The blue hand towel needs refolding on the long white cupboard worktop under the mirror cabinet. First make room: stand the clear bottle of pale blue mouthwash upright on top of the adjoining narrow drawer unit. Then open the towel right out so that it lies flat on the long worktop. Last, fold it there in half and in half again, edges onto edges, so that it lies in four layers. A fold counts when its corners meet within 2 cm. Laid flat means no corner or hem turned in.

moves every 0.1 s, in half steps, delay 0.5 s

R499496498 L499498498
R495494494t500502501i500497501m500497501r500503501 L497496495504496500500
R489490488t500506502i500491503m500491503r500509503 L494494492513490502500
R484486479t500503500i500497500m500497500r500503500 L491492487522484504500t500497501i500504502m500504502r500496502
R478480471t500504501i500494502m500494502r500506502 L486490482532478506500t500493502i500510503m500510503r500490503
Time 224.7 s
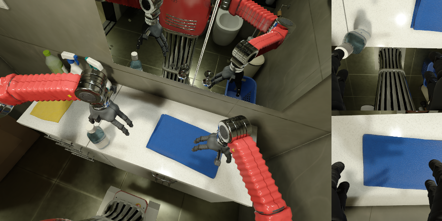C560 R560674302500600500405500531126t518426647i518574647m482574647r482426647e577626223 L456654323500600500595500469126t518574647i518426647m482426647r482574647e376610319

R473478465t500510502i500484503m500484503r500516503 L484490479537472506500t500499501i500502501m500502501r500498501e504452487
R471476466t500500499i500501498m500501498r500499498 L484490479537472506500t500497501i500506501m500506501r500494501e512436480
R472478467t500500498i500503497m500503497r500497497 L484490479538472507500t500502499i500496498m500496498r500504498e521428476
R472478467t500499498i500505497m500505497r500495497 L484490479538472507500t500498500i500502500m500502500r500498500e530428471
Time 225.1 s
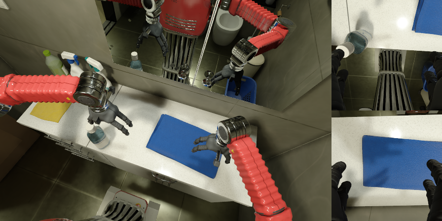C560 R559674302500600500405500531126t518428648i518571648m482571648r482429648e577626222 L456654322499600504596502472126t518574647i518426647m482426647r482574647e376609319

R471478466t500503499i500499498m500499498r500501498 L485492481538472507500t500493501i500509502m500509502r500491502e538426465
R471478466t500505499i500497499m500497499r500503499 L485492481536472508500t500499500i500500499m500500499r500500499e547430460
R472476467t500506500i500496500m500496500r500504500 L484490479535472507500t500497500i500504501m500504501r500496501e554434456
R472478467i500495500m500495500r500505500 L484492479537472506500t500504498i500493497m500493497r500507497e562430445
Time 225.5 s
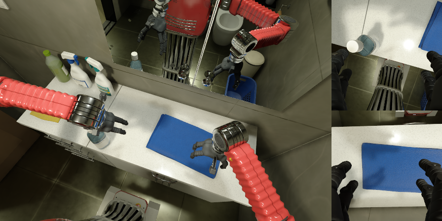C560 R553669294500600500405500531111t518435648i518562649m482562649r482438649e578625218 L452652319491595531599511495121t518570648i518433649m482433649r482567649e377599316

R473478465i500495500m500495500r500505500 L485492481538472507500i500496498m500496498r500504498e571428434
R473478465t500502500i500495500m500495500r500505500 L485492481538470507500t500502499i500495498m500495498r500505498e578438428
R471476466i500495500m500495500r500505500 L485492481538470507500i500499499m500499499r500501499e579452427
R470478468t500502500i500495500m500495500r500505500 L486494482537472506500e579464430
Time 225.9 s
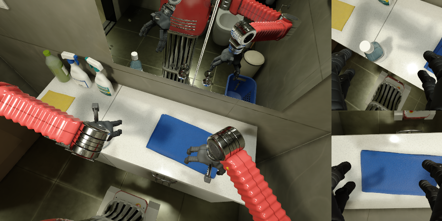C560 R547665288500600500405500531109t518438646i518563646m482563646r482437646e579624215 L449650316477582552597515519115t518567648i518436649m482436649r482564649e384584309

R473480469t500503500i500495500m500495500r500505500 L485494485535474507500i500501500m500501500r500499500e573482444
R475480470t500503500i500496500m500496500r500504500 L488492486532474506500e565498460
R482484478t500504500 L492494488523482506500
R490490489t500504500 L495496494513490502500
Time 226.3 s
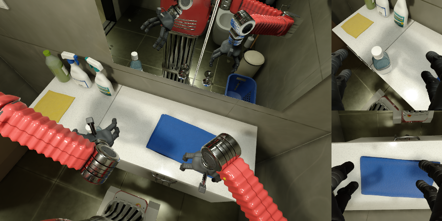C560 R541661281500600500405500531099t518442647i518557647m482557647r482443647e580622212 L445648312461564566590511543122t518569647i518431647m482431647r482569647e398570296

R494496497t500502500i500495500m500495500r500505500
Rt500506500i500489500m500489500r500511500 L497498499
R499498498t500501500i500501500m500501500r500499500
Ri500504500m500504500r500496500
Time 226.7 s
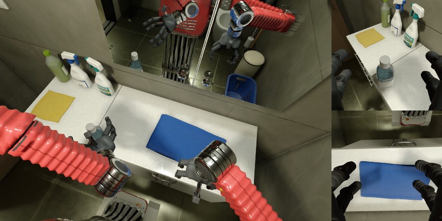C560 R535657274500600500405500531091t518445647i518552646m482552646r482448646e580621210 L442647310446545571580502560121t518569647i518432647m482432647r482568647e414565284

hold
hold
R499496498 L499496498
R499494498
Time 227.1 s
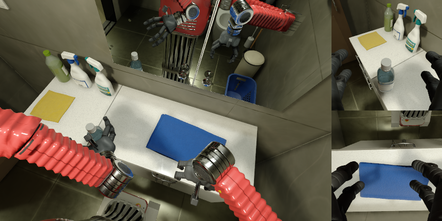C560 R534656274500600500405500531079t518450647i518545646m482545646r482455646e580620210 L441647309444543571578500562121t518569647i518432647m482432647r482568647e416566282

L498496496
hold
R499498498 L499496498
hold
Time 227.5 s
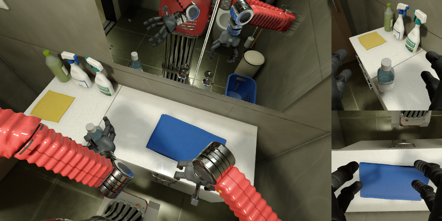C560 R534656274500600500405500531086t518449647i518550647m482550647r482450647e580620210 L441647309444543571578500562121t518569647i518432647m482432647r482568647e416566282

hold
R499504498e501512502 L499504498e503512505
R499516498e500530504 L500516500e502526512
R500528500e501546506 L500528500e499540516
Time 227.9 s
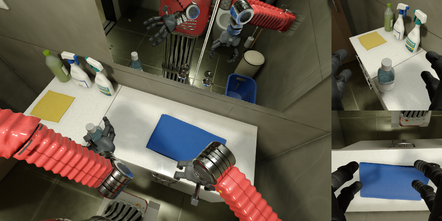C560 R534656274500600500405500531086t518449647i518550646m482550646r482450646e580620210 L441647309444543571578500562121t518569647i518432647m482432647r482568647e416565282

R500538500e501554506 L500538500e499550516
R500546500e501560506 L499546498e503558519
R499546498e503558505 L499548498e505556518
R499542498e502552504 L500542500e503550514
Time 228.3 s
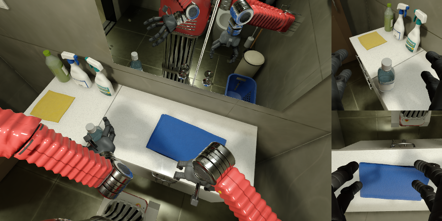C560 R534657273500600500405500531086t518449647i518550646m482550646r482450646e580621210 L441647309444543571578500562121t518569647i518432647m482432647r482568647e416566283

R499540498e502550504 L500538500e502548512
R499536498e503548505 L499536498e501546511
R499538498e503548505 L499538498e502548512
R500538500e503546505 L499536498e501546511
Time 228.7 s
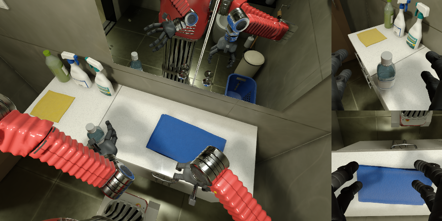C560 R534666274500600500405500531086t518449647i518550646m482550646r482450646e580632211 L441657309444543571578500562121t518569647i518432647m482432647r482568647e416576287

R500534500e501546506 L499536498e501546511
R499536498e503548505 L499538498e502548512
R499538498e503548505 L499538498e502548512
R501540497e503548505 L500538500e502548512
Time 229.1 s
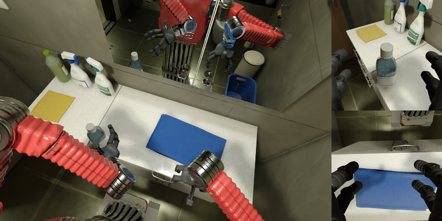C560 R534675274500600500405500531086t518449647i518550646m482550646r482450646e581643212 L441666309444543571578500562121t518569647i518432647m482432647r482568647e416586289

R499536498e503548505 L500536500e501546511
R499538498e502548508 L499538498e502548512
R499538498e502550508 L499538498e503548514
R499536498e502548508 L499536498e503548514
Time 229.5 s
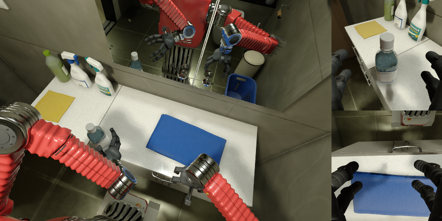C560 R534684274500600500405500531086t518449647i518550646m482550646r482450646e581653213 L441674309444543571578500562121t518569647i518432647m482432647r482568647e416596292

R500534500e502544508 L499534498e502544512
R499536498e504546507 L499536498e503548514
R499536498e504548507 L499534498e501548515
R499530498e503548510 L499530498e499546516
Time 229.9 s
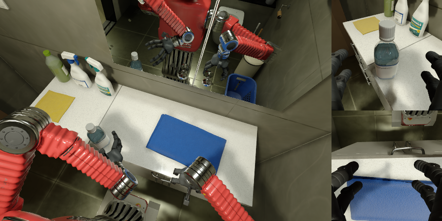C560 R534693274500600500405500531086t518449647i518550646m482550646r482450646e582663214 L441683309444543571578500562121t518569647i518432647m482432647r482568647e416605295

R499522498e502544512 L499522498e498538510
R499510498e500530509 L499510498e499522503
Re499512507 L498500496
hold
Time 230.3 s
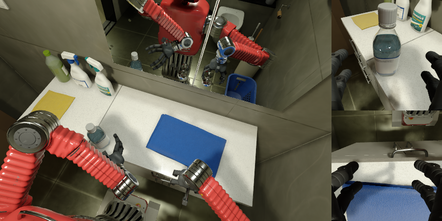C560 R534701274500600500405500531086t518449647i518550646m482550646r482450646e582673216 L442691309444543571578500562121t518569647i518432647m482432647r482568647e416615298

hold
hold
Rt500502500i500499500m500499500r500501500 L489510514t500499500i500502500m500502500r500498500e499494494
Rt500504500i500498500m500498500r500502500 L476522528t500497501i500506502m500506502r500494502e495484487
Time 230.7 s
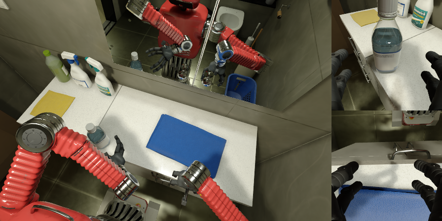C560 R534705274500600500405500531086t518449647i518550646m482550646r482450646e583682218 L441695309444543571578500562121t518569647i518432647m482432647r482568647e416623300

Rt500503500 L463536546503500501500t500487502i500519503m500519503r500481503e496476479
Rt500507500i500490500m500490500r500510500 L455544557t500498500i500502500m500502500r500498500e499476476
R501498497t500499500i500498500m500498500r500502500 L453544558500500500500t500499498i500500498m500500498r500500498e492488493
Rt500502500i500497500m500497500r500503500 L459536551t500502499i500497498m500497498r500503498e483506515
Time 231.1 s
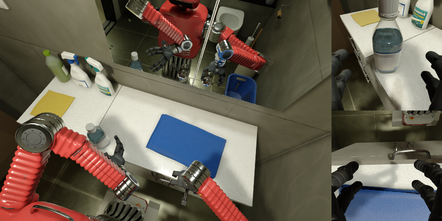C560 R534705274500600500405500531086t518449647i518550646m482550646r482450646e583682218 L441695309444543571578500562121t518569647i518432647m482432647r482568647e416623300

Rt500501500i500496500m500496500r500504500 L465526541t500498499i500501499m500501499r500499499
Rt500504500i500495500m500495500r500505500 L474518532t500495500i500504500m500504500r500496500
Ri500495500m500495500r500505500 L482510521t500495500i500502500m500502500r500498500
Rt500504500i500496500m500496500r500504500 L489506510t500489501i500514501m500514501r500486501
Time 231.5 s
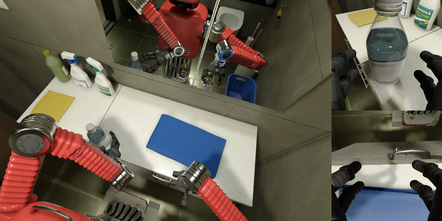C560 R534705274500600500405500531078t518453647i518547646m482547646r482453646e583682218 L434702318443541571578500563101t518560648i518444649m482444649r482556649e415618296

Rt500505500 L495502503t500501500i500500499m500500499r500500499
Lt500500499i500500499m500500499r500500499
Rt500505499i500491499m500491499r500509499 Lt500502499
Rt500501500i500499500m500499500r500501500 Lt500500499i500501500m500501500r500499500
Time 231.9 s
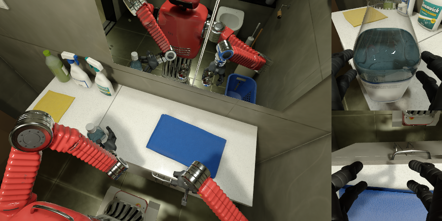C560 R534705273500600500405500531069t518456647i518541647m482541647r482459647e583682218 L426709329443542571578500563102t518559647i518442647m482442647r482558647e411620300

Rt500501500i500499500m500499500r500501500 Lt500497500
Rt500507499i500492499m500492499r500508499 Lt500494501i500508501m500508501r500492501
Rt500501500i500499500m500499500r500501500 Lt500497500i500502500m500502500r500498500
Rt500503500i500498500m500498500r500502500 Lt500498500i500501500m500501500r500499500
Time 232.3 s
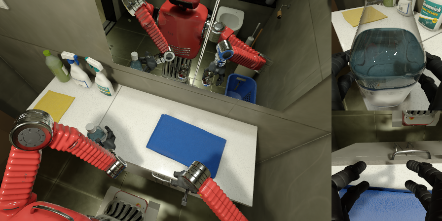C560 R534705273500600500405500531061t518461647i518538647m482538647r482462647e583682218 L425710330443542571578500562096t518557647i518445647m482445647r482555647e410620301

Rt500501501 Lt500491500i500514500m500514500r500486500
Rt500502500 Lt500501500i500501500m500501500r500499500
Lt500501500i500501500m500501500r500499500
Rt500502500i500499501m500499501r500501501 Lt500502500i500499500m500499500r500501500
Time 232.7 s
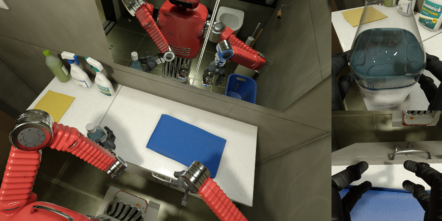C560 R534705273500600500405500531054t518464646i518534646m482534646r482466646e583682218 L425710329443542571578500562090t518554647i518447647m482447647r482553647e410620301

Rt500502500i500498500m500498500r500502500
Rt500509498i500487497m500487497r500513497 Lt500495500i500507500m500507500r500493500
Rt500502500i500498500m500498500r500502500 Lt500498500i500499500m500499500r500501500
Rt500506499i500491499m500491499r500509499 Lt500498500i500500499m500500499r500500499
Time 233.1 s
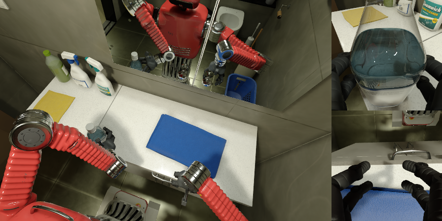C560 R534705273500600500405500531049t518467647i518532646m482532646r482468646e583682218 L425710329443542571578500562079t518549647i518454647m482454647r482546647e410620301

Rt500499501i500502502m500502502r500498502 Li500501500m500501500r500499500
Rt500503500i500496500m500496500r500504500 Lt500495499i500509499m500509499r500491499
Rt500499501i500503501m500503501r500497501 Lt500489499i500517498m500517498r500483498
Ri500501500m500501500r500499500 Lt500484498i500524496m500524496r500476496
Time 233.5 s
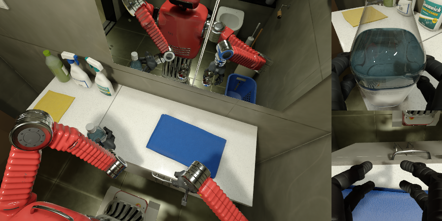C560 R534705273500600500405500531042t518471646i518529646m482529646r482471646e583682218 L425710329443542571578500562078t518549647i518455647m482455647r482545647e410620301

Rt500499500 Lt500486499i500525496m500525496r500474496
Ri500501500m500501500r500499500 Lt500497500i500505500m500505500r500495500
Lt500490500i500515499m500515499r500485499
Lt500483497i500525495m500525495r500474495
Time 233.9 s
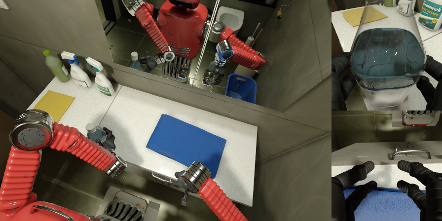C560 R534705273500600500405500531034t518475646i518524646m482524646r482476646e583682218 L425710329443542571578500562072t518544646i518457647m482456647r482544647e410620301

Lt500473494i500539489m500539489r500461490
Lt500473493i500541488m500541488r500459489
hold
L501496497
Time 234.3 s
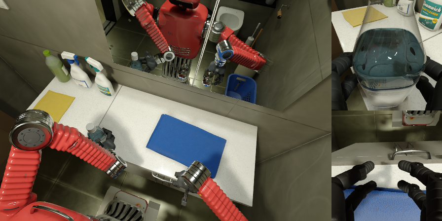C560 R534705273500600500405500531036t518474646i518526646m482526646r482474646e583682218 L425710329443542571578500562066t518541646i518459646m482459646r482542646e410620301

L501494497
L501488497
L499472498
L499458498
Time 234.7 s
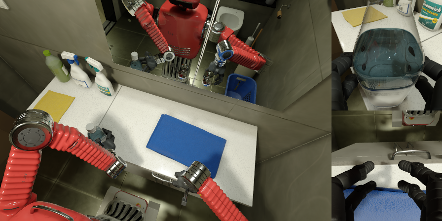C560 R534705273500600500405500531036t518474646i518526646m482526646r482474646e583682218 L425710330443542571578500562062t518538646i518461646m482460646r482540646e410620301

L501460497
L501470497i500534489m500540488r500461488
L501482497
hold
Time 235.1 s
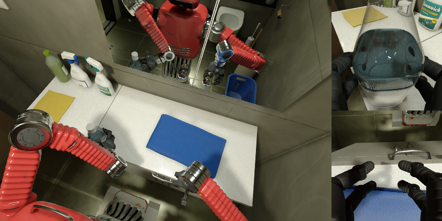C560 R534705274500600500405500531036t518474646i518526646m482526646r482474646e583682218 L426709330443542571578500562061t518538646i518461646m482461646r482540646e410620300

hold
L499494498
L498494501
R496496502502492499500e499494503 L489494513500502500500
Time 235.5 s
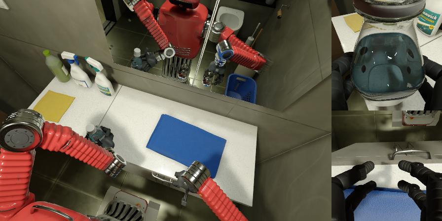C560 R534705273500600500405500531036t518474646i518526646m482526646r482474646e583682218 L426703330443542571578500562056t518536646i518464646m482460646r482539647e406616298

R497498506504482498500e501484497 L477496530499506498500
R495498512505472497500e502476495 L461496552497512499500
R493498517505466497500e501474497 L452496568496518497500e415504526
R494498519507462496500e500474500 L447496575496520497500e391518537
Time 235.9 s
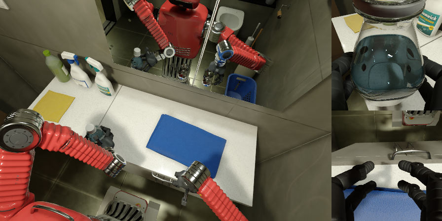C560 R534705273500600500405500531036t518474646i518526646m482526646r482474646e583682218 L426703330443542571578500562056t518536646i518464646m482460646r482539647e406616298

R492498520507460496500e500476500 L446498578496518497500e373538546
R493496517506460495500e498484505 L446498578497518499500e361556545
R493496517506462495500 L447496575497518499500e357566536
R493498517506462495500 L448496574498518496500e361576523
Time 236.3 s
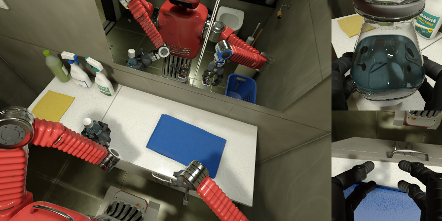C560 R534705276501600502401501517036t518474646i518526646m482526646r482474646e583679218 L420703338448543574582501558056t518536646i518464646m482460646r482539647e400615300

R493498517506462495500 L447494575498518496500e361580509
R493498517505460493500 L445496576497520499500e370588497
R493498517507462492500 L447494575499520498500e384586486
R493500517505462493500 L450496573499518498500e400582480
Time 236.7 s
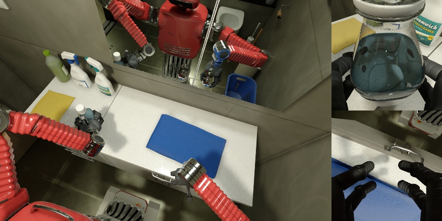C560 R532705280503600507401504488036t518474646i518526646m482526646r482474646e583674218 L409704355458546579589501546056t518536646i518464646m482460646r482539647e374622309

R493498517505462493500 L455496566499516498500e424568479
R493498517504462491500 L468502546499512498500e451550485
R495498516506462490500 L484510522499508498500e476532492
R495498516506462490500 L497514506
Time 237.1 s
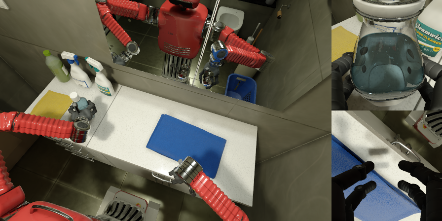C560 R531705284504599511407508464036t518474646i518526646m482526646r482474646e582674221 L399704370468548582593501536056t518536646i518464646m482460646r482539647e346639312

R493498517503462489500 L500516500
R491498518503462489500 L501508497
R493498517503464489500 L501502497t500482496i500527493m500531492r500470492
R495498516505462488500 Lt500494499i500509499m500511499r500489499
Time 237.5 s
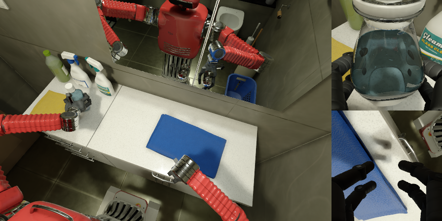C560 R530705289507598517424516437036t518474646i518526646m482526646r482474646e581675224 L390706384478550584597500525056t518536646i518464646m482460646r482539647e329653308

R493498517505462488500 Lt500501500i500500501m500500501r500501500
R494498519504462487500 Li500499500
R494498519502464486500 Lm500501500
R493498517502464486500 Lt500499500i500501499m500501499r500499500
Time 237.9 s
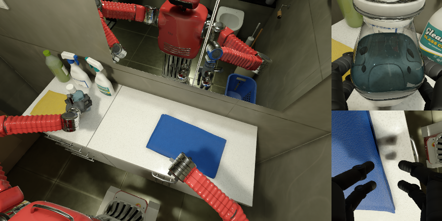C560 R529706293508597522446523419036t518474646i518526646m482526646r482474646e580675227 L389710385479550584597500524056t519536646i518464646m482460646r482539647e328656308

R493498517504464487500 Lt500502500i500499499m500499499r500502500
R493498517504464487500 Lt500507500i500493500m500495500r500505500
R493498517503464485500 Lt500504500i500496500m500498500r500502500
R494498519501464484500e497496511 Lt500505501i500493500m500496501r500504500
